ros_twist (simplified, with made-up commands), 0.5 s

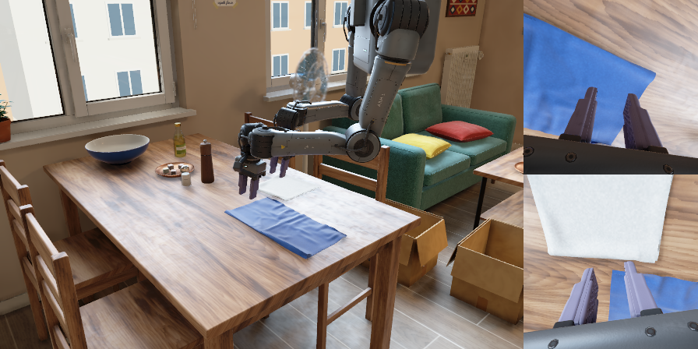R 353 -88 96, 17 -5 -98, -80 58 -17, 34. L 458 102 96, 11 -11 -99, 80 -58 16, 34. Base. Camera 394 1401 658, 1 -93 -36, -100 -1 -2

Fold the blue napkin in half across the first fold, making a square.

right_twist: {linear: {x: 0.065, y: 0.065, z: -0.054}, angular: {x: 0.09, y: 0.09, z: -0.48}}
right_gripper: {position: 0.034}
left_twist: {linear: {x: 0.148, y: -0.060, z: -0.055}, angular: {x: 0.03, y: 0.12, z: -0.48}}
left_gripper: {position: 0.034}
cmd_vel: {linear: {x: 0.000, y: 0.000}, angular: {z: 0.000}}
